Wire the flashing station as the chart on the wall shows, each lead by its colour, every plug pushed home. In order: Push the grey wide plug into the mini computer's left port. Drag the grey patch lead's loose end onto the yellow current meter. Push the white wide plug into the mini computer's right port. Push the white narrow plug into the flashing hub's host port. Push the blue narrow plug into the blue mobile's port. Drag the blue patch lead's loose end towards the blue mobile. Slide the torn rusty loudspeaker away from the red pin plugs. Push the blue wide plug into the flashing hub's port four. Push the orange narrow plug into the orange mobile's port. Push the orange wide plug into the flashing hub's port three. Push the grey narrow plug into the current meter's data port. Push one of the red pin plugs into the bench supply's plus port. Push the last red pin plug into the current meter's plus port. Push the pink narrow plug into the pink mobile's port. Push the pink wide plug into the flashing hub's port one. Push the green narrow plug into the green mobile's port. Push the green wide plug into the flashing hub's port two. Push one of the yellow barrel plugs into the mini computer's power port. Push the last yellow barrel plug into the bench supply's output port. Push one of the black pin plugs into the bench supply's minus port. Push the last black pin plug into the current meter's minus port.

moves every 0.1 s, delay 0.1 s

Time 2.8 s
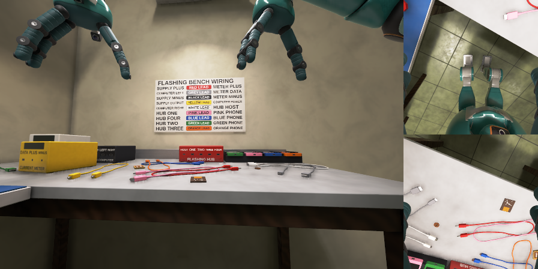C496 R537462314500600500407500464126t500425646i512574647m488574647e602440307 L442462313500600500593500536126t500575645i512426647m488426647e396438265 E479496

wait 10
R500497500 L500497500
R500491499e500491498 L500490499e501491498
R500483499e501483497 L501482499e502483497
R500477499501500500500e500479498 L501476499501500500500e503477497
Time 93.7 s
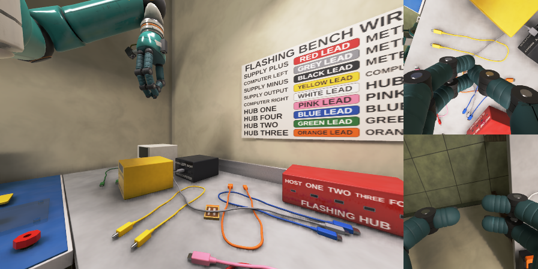C499 R638500172500600500437500578020t500481629i512518630m488518630e583445120 L469470342500600500528500596000t500505645i512496646m488497646e406447323 E546500

hold
hold
hold
hold
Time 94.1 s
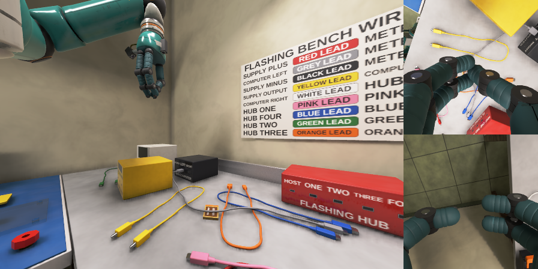C499 R637500172500600500437500578020t500481629i512518630m488518630e583445120 L469470342500600500528500596000t500505645i512496646m488497646e406447323 E546500

hold
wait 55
L505505499500499500500m500502499
L512511498500497500500t500502500i500497500m500497500
L521519495500495500500t500508500i500491500m500491500
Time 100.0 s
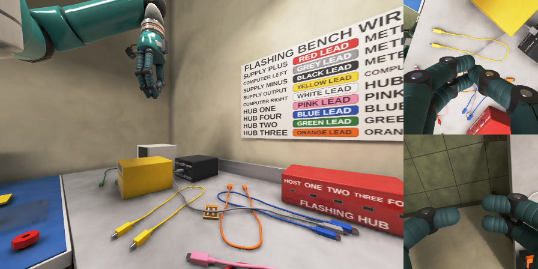C499 R637500172500600500437500578020t500481629i512518630m488518630e583445120 L469471341500600500527500596000t500505645i512496646m488497646e406447323 E546500

L528525492500493500500t500512500i500488500m500488500
L533529491500491500500
L535529492500491500500
L537531494500491500500m500497500
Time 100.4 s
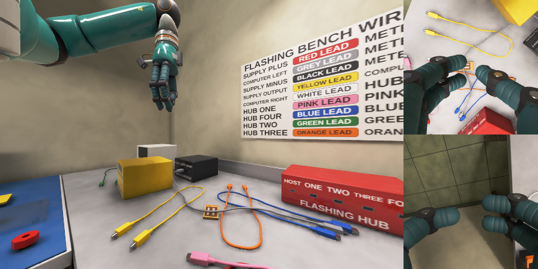C499 R637500172500600500437500578020t500481629i512518630m488518630e583445120 L481481339500600500517500599012t500515645i512486646m488487646e411448328 E546500

L537531495500491499500
L536531494500491499500
L535531492500491500500
L536532491500491500500
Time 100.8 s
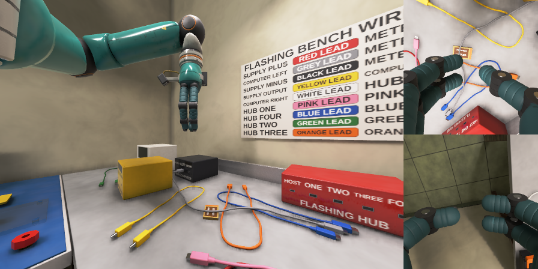C499 R637500172500600500437500578020t500481629i512518630m488518630e583445120 L497495336500600500503500600017t500518645i512484646m488484646e424451336 E546500

L536533492500491499500e534512515
L536532492501491499500e534512513
L534531493501491500500e535513511
L527535496500493500500e528515508
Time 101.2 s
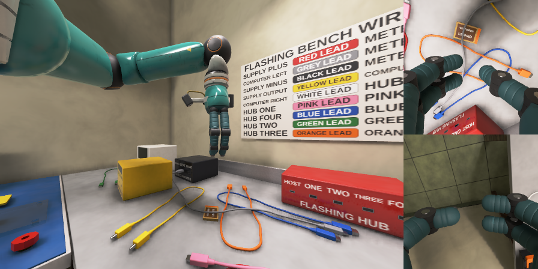C499 R637501172500600500437500578020t500481629i512518630m488518630e583445120 L513510332500600500489500599017t500518645i512484646m488484646e439457343 E546500

L519539499500495499500
L509541499
L502540499
L499531498
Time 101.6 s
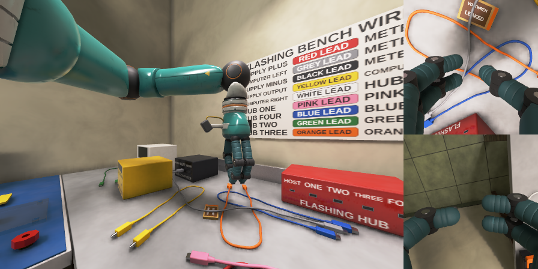C500 R634504172500600500437500578020t500481629i512518630m488518630e579449120 L518530331499600500481499598017t500518645i512484646m488484646e445468346 E546500

L499519498
L499509499
hold
hold
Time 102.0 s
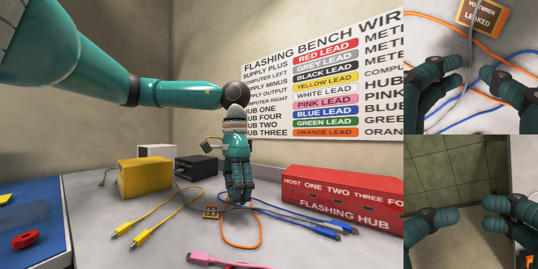C499 R637500172500600500437500578020t500481629i512518630m488518630e583445120 L521536331500600500482499598017t500518645i512484646m488484646e449468347 E546500

hold
L500503500
L500508500
L500511500
L500511500
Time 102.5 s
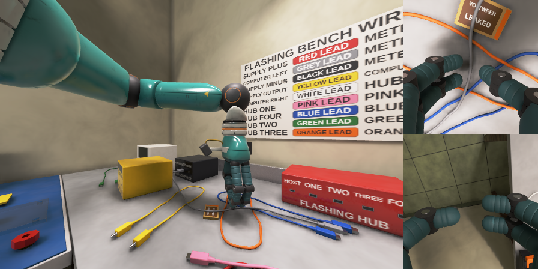C499 R637500172500600500437500578020t500481629i512518630m488518630e583445120 L521537331500600500482499598017t500518645i512484646m488484646e449469347 E546500

L500510500
L500508500
L500505500
hold
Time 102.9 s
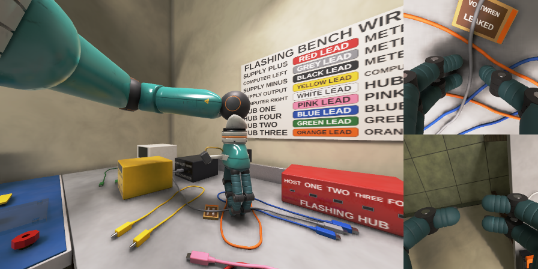C499 R637500172500600500437500578020t500481629i512518630m488518630e583445120 L521541331500600500482500598017t500518645i512484646m488484646e449471347 E546500

hold
Lt500496500i500504500m500504500
hold
Lt500496500m500504500
Lt500496500i500504500m500504500
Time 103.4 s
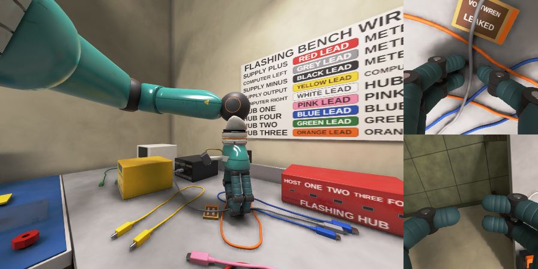C499 R637500172500600500437500578020t500481629i512518630m488518630e583445120 L521542331500600501482499598011t500515645i512487646m488487646e449471347 E546500

Lt500496500i500504500m500504500
Lt500496500i500504500m500504500
Lt500496500i500504500m500504500
Lt500496500i500504500m500504500
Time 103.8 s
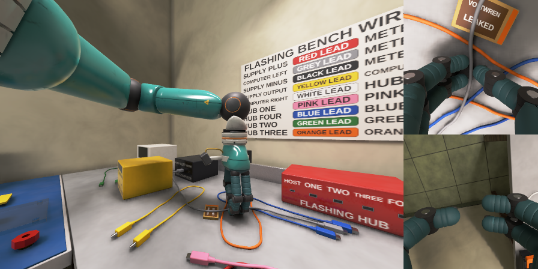C499 R637500172500600500437500578020t500481629i512518630m488518630e583445120 L521542331500600501482499598003t500511645i512490646m488491646e449471347 E546500

Lt500495500i500504500m500505500
Lt500495500i500505500m500505500
Lt500494500i500506500m500506500
Lt500498499i500507499m500507499
